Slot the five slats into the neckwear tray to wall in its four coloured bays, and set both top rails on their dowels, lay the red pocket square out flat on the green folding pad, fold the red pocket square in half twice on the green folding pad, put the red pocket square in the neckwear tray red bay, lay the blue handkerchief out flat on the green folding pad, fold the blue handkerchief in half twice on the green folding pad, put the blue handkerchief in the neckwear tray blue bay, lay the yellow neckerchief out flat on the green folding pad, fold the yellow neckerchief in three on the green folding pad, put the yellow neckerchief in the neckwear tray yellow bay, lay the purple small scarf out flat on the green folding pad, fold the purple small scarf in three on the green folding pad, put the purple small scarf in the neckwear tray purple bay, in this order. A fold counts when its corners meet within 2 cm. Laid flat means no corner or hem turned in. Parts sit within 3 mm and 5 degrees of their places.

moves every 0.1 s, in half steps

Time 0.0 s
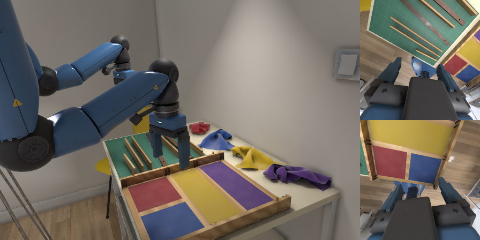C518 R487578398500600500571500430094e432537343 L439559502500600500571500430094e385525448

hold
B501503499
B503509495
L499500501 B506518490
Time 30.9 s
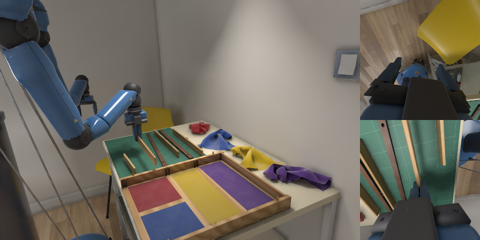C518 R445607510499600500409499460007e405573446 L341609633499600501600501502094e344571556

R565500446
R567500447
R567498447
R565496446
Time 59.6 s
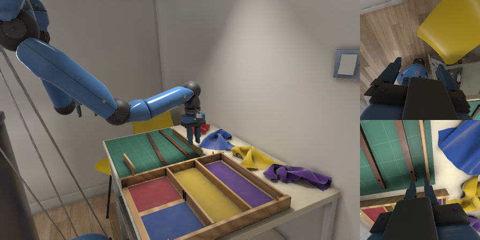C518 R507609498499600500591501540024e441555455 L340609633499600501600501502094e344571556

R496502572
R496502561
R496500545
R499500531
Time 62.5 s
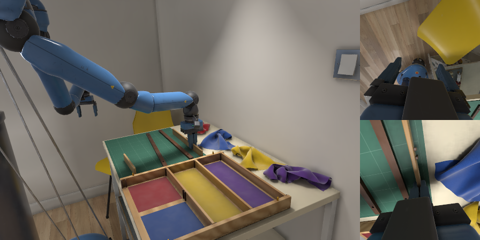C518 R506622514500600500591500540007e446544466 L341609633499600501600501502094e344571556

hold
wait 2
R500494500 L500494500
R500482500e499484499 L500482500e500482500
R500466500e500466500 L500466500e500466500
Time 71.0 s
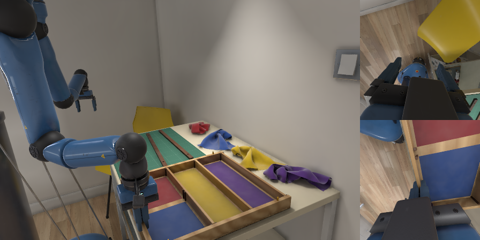C518 R466619384501600501591499541007e394570419 L340600633499600501600501502094e344562556

R500510500
R500510500
R500508500
R500504500
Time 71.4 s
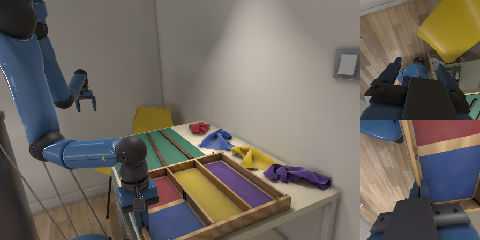C518 R466621384501600501591499541007e394570419 L340600633499600501600501502094e344562556

R500506500
hold
R500500500
hold
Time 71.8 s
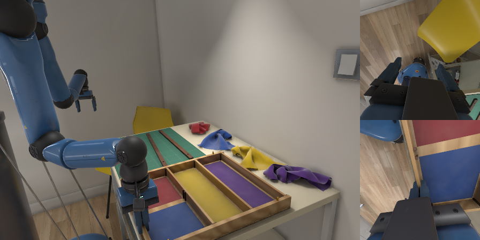C518 R466621384501600501591499541007e394570419 L340600633499600501600501502094e344563556

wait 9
R500500500500500500517
hold
hold
hold
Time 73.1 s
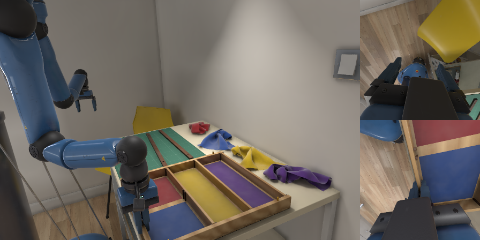C518 R466621384501600501591499541017e394570419 L340600633499600501600501502094e344562556

hold
hold
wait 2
R499490499
R500480500
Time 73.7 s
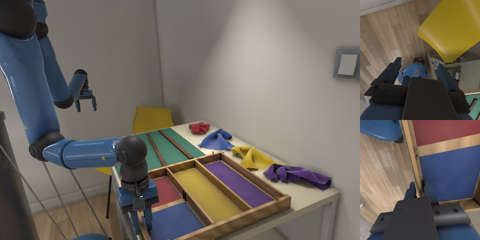C518 R466621384501600501591499541024e394570419 L340600633499600501600501502094e344562556

R500468500
R500460500
R500456503
R499458507
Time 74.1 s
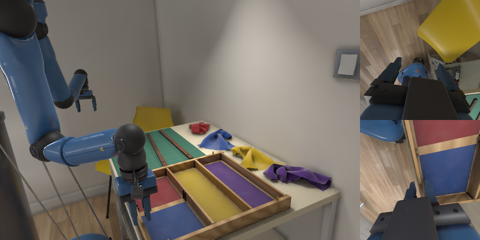C518 R466612385501600500591499541024e395570419 L340600633499600501600501502094e344562556

R497466524
R494474543
R490486561
R488496576
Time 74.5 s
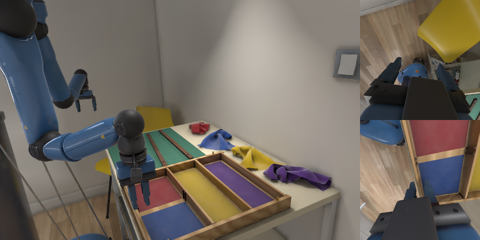C518 R464607393501600500591499541024e392570421 L340600633499600501600501502094e344562556

R487500583
R487502583
R487502583
R487500583
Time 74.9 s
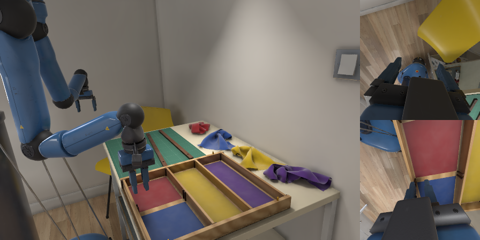C518 R462607412501600500591500541024e385570422 L340600633499600501600501502094e344563556

R487500583
R485500581
R483500582
R480502582
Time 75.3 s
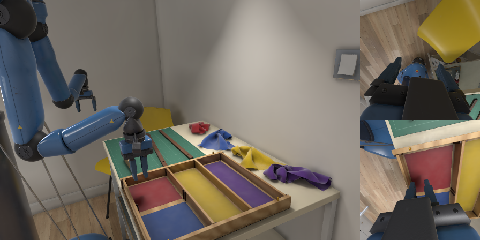C518 R459607428501600500591500541024e382570420 L340600633499600501600501502094e344563556

R476502580
R471502579501498501500
R468502577501496501500
R467504578
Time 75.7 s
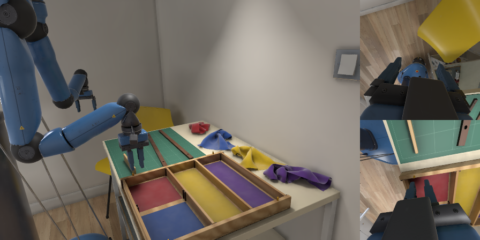C518 R453607445500600500591500542024e381569417 L340600633499600501600501502094e344562556

R467504578501496501500
R465504577
R465502577503498500500
R467502575503496500500
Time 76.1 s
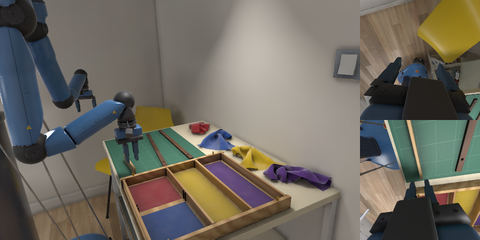C518 R445608462500600499590500544024e384570416 L340600633499600501600501502094e344563556

R472502566
R476502556501498501500
R481502545
R486500530
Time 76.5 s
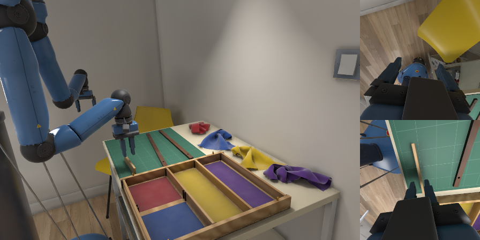C518 R439608477500600500589500546024e388570419 L340600633499600501600501502094e344562556

R494500516500498500500
R499500504
hold
hold
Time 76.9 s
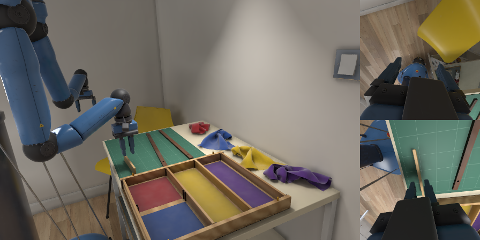C518 R438608479500600500589500546024e389570420 L340600633499600501600501502094e344562556

hold
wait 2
R500508500
R500518500
R500530500
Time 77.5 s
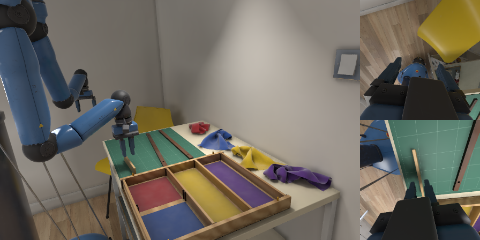C518 R438610479500600500589500546024e388570419 L340600633499600501600501502094e344562556

R500540500
R500544500501500501500
R500540500
R500530500
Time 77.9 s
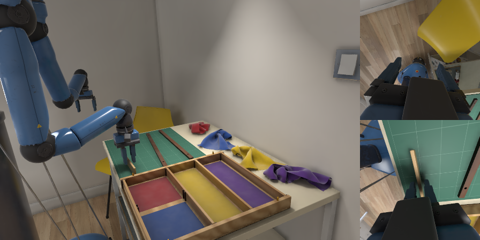C518 R438619479499600500589501546024e387570418 L340600633499600501600501502094e344562556

R500518500
R500508500
hold
hold
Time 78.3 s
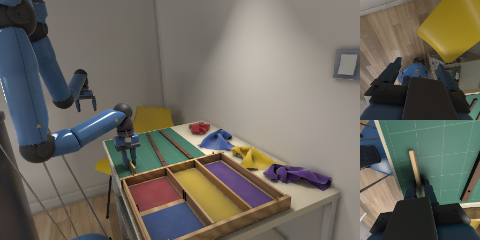C518 R438622479499600500589500546024e387570418 L340600633499600501600501502094e344562556

R500500500501500499476
hold
hold
hold
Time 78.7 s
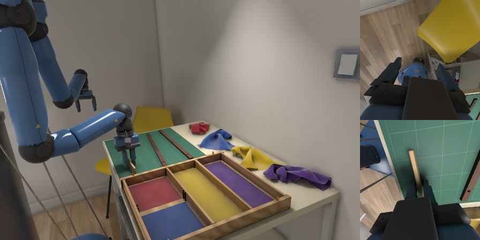C518 R438622479500600501589500546013e387570418 L340600633499600501600501502094e344562556

hold
hold
hold
hold
R501490499
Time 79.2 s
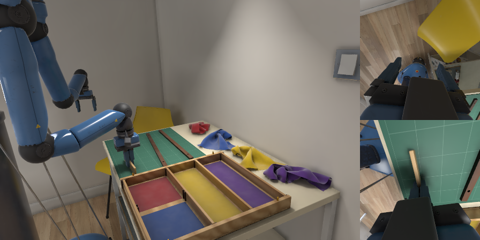C518 R438622479500600501589500546007e387570418 L340600633499600501600501502094e344562556

R501478499
R500466500
R500458500
R501454499499502501500
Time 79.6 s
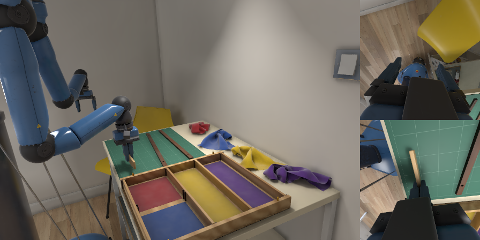C518 R438614479500600501589499546007e387570418 L340600633499600501600501502094e344562556

R503454497
R507462490500508500500
R512474478500514500500
R517486467500522500500
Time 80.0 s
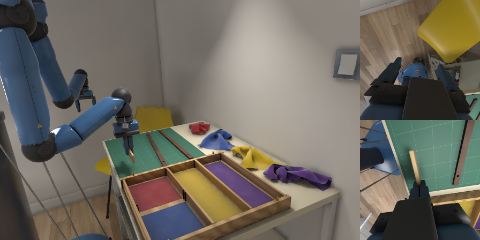C518 R441607475500600501592500539007e388570419 L340600633499600501600501502094e344562556

R521494459500528500500
R523498454499530499500
R523500454499530499500
R523500456499530501500
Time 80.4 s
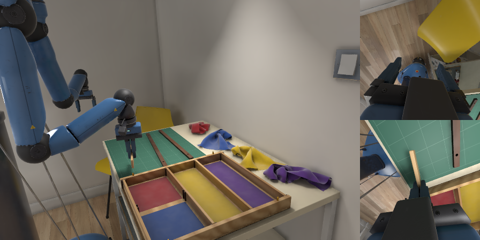C518 R445606467500600501598500520007e385570417 L340600633499600501600501502094e344562556

R525500458500530500500
R523500456499530499500
R522500455499530499500
R525498455500530500500
